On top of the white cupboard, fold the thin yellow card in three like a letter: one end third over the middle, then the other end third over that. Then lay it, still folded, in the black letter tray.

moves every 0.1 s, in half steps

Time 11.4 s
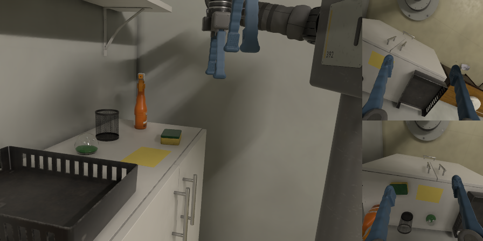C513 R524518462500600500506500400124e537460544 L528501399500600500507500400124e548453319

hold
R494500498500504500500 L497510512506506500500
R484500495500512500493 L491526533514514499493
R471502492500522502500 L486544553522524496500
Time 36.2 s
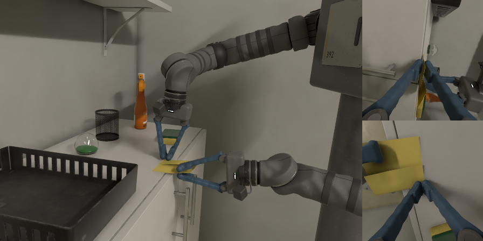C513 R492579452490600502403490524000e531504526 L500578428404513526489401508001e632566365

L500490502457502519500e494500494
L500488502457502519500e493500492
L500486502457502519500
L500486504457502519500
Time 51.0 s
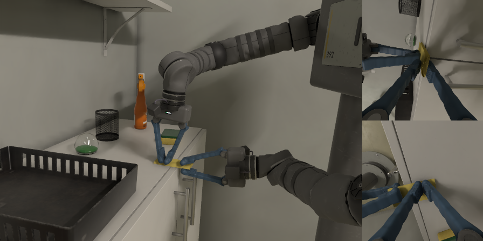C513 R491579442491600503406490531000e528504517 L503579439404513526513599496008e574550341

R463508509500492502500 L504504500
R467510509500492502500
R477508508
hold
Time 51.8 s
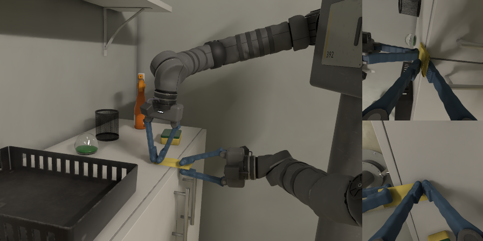C513 R485578443490600502404490526000e528503517 L503579439404513526513599496008e574550341

R519430507 L506482498
R531400510e494448529 L502458494
R541388517e497442536 L493430487
R548388526502500498520e499440542 L484412477500504500500
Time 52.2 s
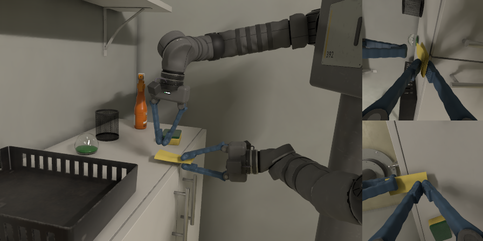C513 R490563445489599502404489526000e527495522 L503574438405514526513599496008e573548339

R555394538 L471400460500512500500
R562400545502500498540 L459402443500518500500
R566408555500500498540 L446410426500522500500
R569414559500500498540 L438424419500522500500
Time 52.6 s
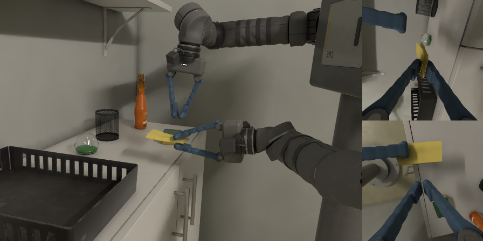C513 R500545452489599502404489526013e529485531 L497557429407514535513599495008e568535324

R565428559502500498537 L429440409500522498500
R558442554502500498500 L424454406498520494500
R548458544 L420468402493520487500e498362420
R535470535 L418482402488520479500e487346437
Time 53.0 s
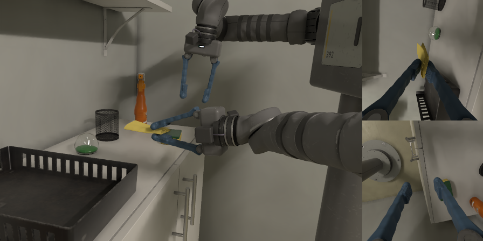C513 R511534462489599502404489526050e533478542 L483548413413518546516598491008e567513307

R522484520 L414494400484518473500e479340456
R511492509 L414504398484514471500e474348478
L414516398484510469500e464360499
L414528398482504469500e455376519
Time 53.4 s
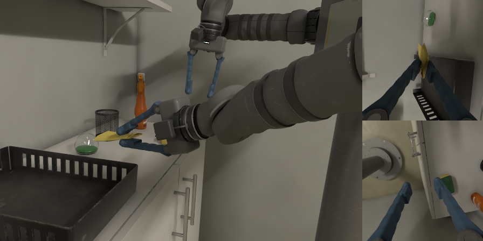C513 R514532464490599503404489526050e535477544 L468548396422536552530593480008e563487302

L412542402479500467500
L415552410479500467500
L424560424480500469500
L437564439480498473500
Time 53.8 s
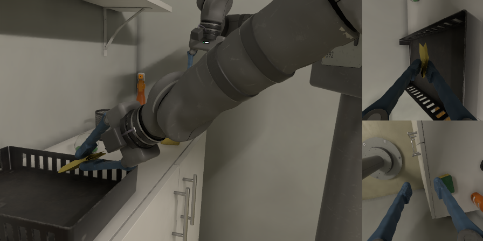C513 R514532464490599503404490526050e535477544 L453557380431555547546583469008e553473309

L451560458484498477500
L464554473487498483500
L477544484
L485534491496500494500
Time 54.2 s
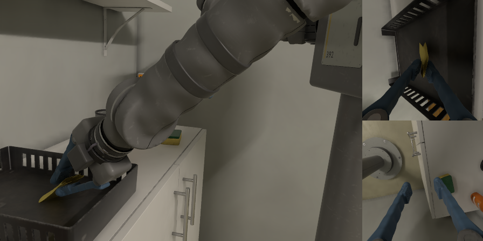C513 R514532464490599503404490526050e535477544 L445566374438566542555575463007e545471318

L492520495
hold
hold
hold
hold
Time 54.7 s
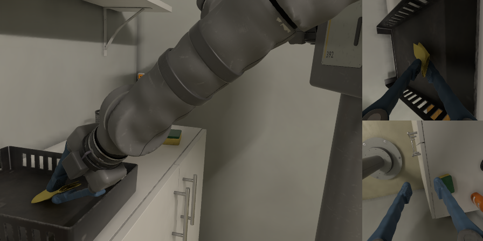C513 R514532464490599503404490526050e535477544 L444569373438567542555575463007e544473319

hold
L502500502
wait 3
L500500500500500500540
L500500500500500500540
L500500500500500500540
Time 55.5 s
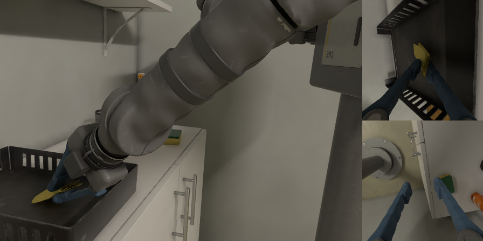C513 R514532464490599503404490526050e535477544 L445569373438567542555575463007e544473319

L500500500500500500540
L500500500500500500540
L500500500500500500531
hold
